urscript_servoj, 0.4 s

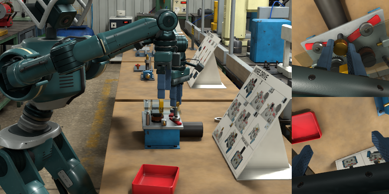R joints 109 24 -85 60 -81 110 -156, 559 -181 237, 0 0 -100, -24 97 0, 110. L joints 113 21 -106 83 -68 86 48, 498 79 135, 0 0 -100, -18 -98 0, 25. Torso joints 331. Base. Camera 1095 -1500 554, -40 89 -23, 91 41 1
servoj([1.8995, 0.4269, -1.4794, 1.0482, -1.4161, 1.9135, -2.7189]) # right
rq_move(0) # right
servoj([1.9782, 0.3679, -1.8522, 1.4519, -1.1791, 1.5008, 0.8333]) # left
rq_move(198) # left
set_torso([0.331])
set_base([0.000, 0.000, 0.0000])

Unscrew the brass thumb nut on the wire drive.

servoj([1.9024, 0.4251, -1.4787, 1.0433, -1.4154, 1.9169, -2.7212]) # right
servoj([2.0535, 0.3426, -1.9563, 1.4414, -1.0878, 1.4421, 1.7127]) # left
rq_move(255) # left
set_torso([0.329])
